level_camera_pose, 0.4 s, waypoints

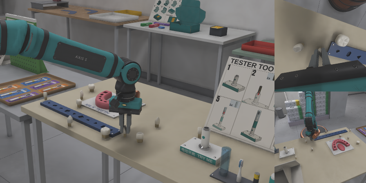R -30 574 1163, 0 100 0, -98 0 19, 12. Camera 1404, 1 34 94, 100 -2 0
R492644541500600500402500519012

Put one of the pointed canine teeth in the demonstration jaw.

R492642541500600500402500519005
